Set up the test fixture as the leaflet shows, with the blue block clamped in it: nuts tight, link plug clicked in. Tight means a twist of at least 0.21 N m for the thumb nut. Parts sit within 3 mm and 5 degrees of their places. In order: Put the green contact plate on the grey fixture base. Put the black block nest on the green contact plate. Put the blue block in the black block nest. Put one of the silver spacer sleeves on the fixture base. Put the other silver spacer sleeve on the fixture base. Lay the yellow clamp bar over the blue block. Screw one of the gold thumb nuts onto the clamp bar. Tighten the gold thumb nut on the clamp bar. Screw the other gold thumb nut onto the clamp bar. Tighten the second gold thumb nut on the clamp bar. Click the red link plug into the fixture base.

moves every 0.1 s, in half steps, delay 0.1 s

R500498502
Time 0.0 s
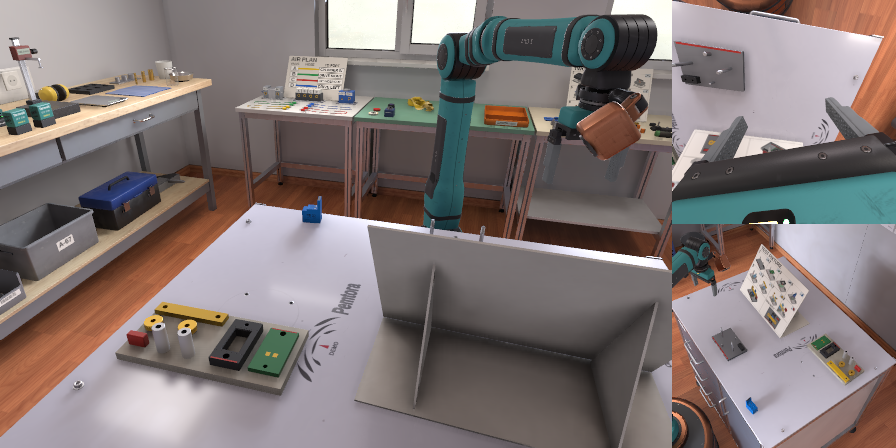C528 R612577438500600500600500506110

R500498502496488500500
R500498500492470500500
R500498498484444501500
R500496496478416502500
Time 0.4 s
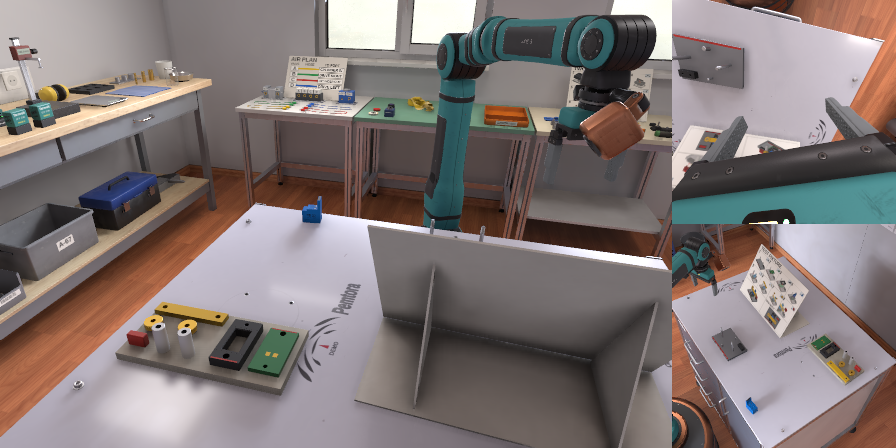C528 R612577438500600498599500514110

R501496494471398506500
R499496494469388509500
R499496496470400513500
R499498497474418512500
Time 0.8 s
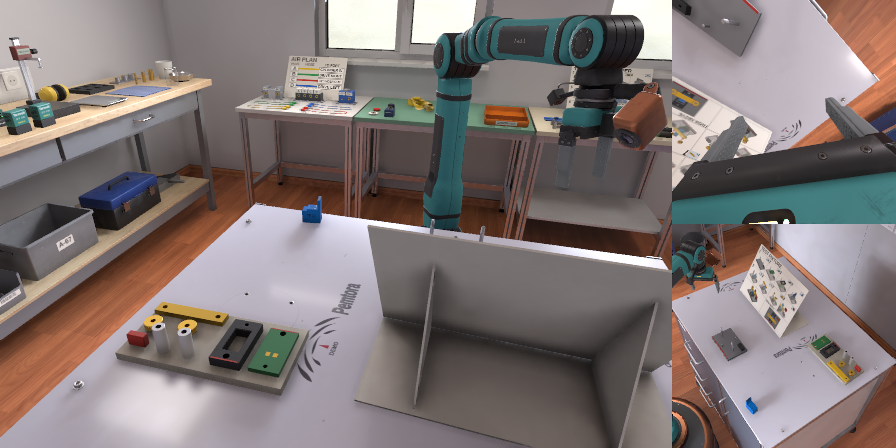C528 R612577437502599485580508560110

R501498498483444508500
hold
R500498500496486502500
hold
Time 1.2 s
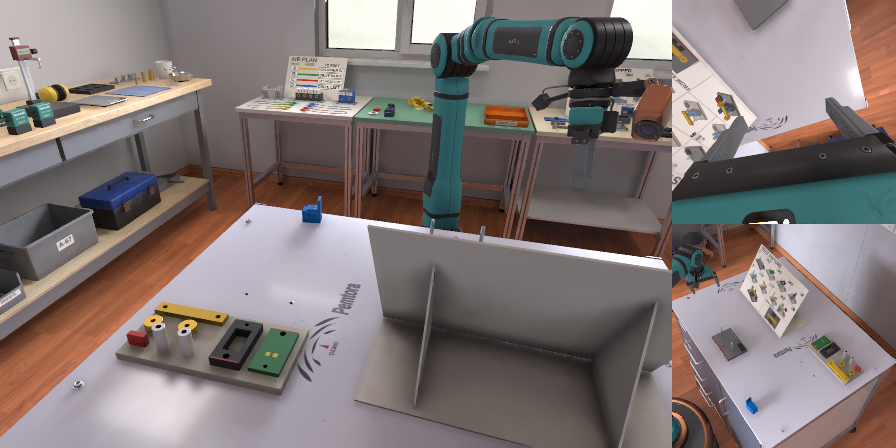C528 R612577436503597477557517580110

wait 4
R499496504
hold
hold
R499496504
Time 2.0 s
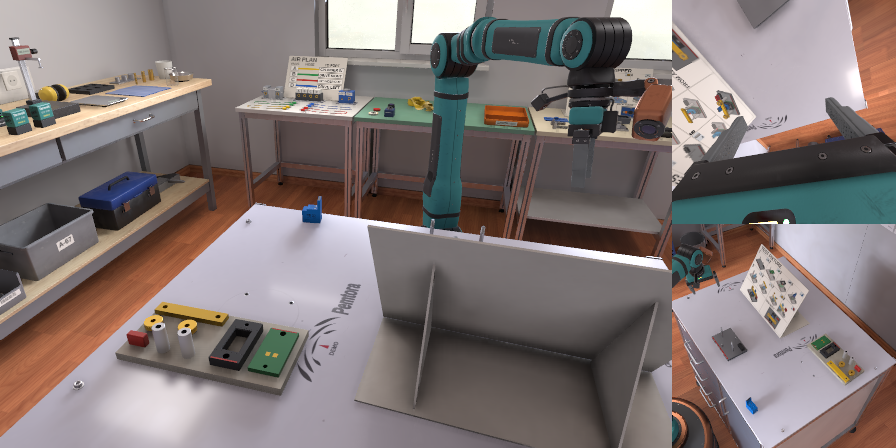C528 R612577436503597476557518580110

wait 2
E503501
E520507
E551517
E587529
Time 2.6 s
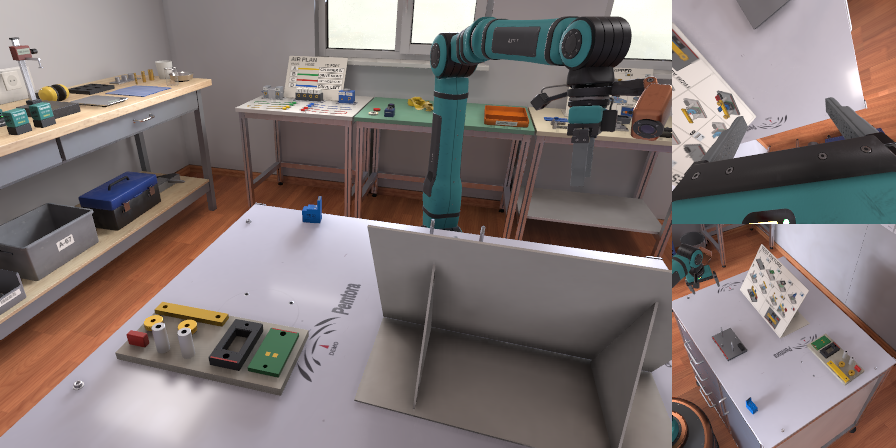C528 R612577436503597476557518580110

E616538
E631543
E627542
E605535
